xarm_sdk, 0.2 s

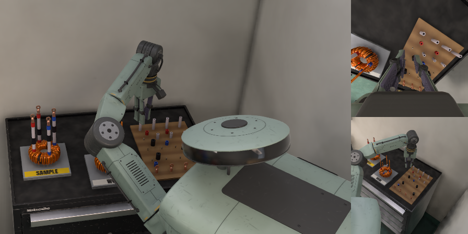R 634 -358 108, 1 0 -100, -21 -98 0, 22. Base. Camera -288 1022 1244, 41 -72 -56, -83 -56 10
arm.set_servo_cartesian([633.9, -357.8, 108.3, -179.8, -0.4, -12.2])
arm.set_gripper_position(154)
base.move(0.0, 0.0, 0.0)

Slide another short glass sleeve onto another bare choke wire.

arm.set_servo_cartesian([610.6, -387.7, 88.2, -180.3, -0.2, -11.0])
base.move(0.1, 0.2, 0.0)
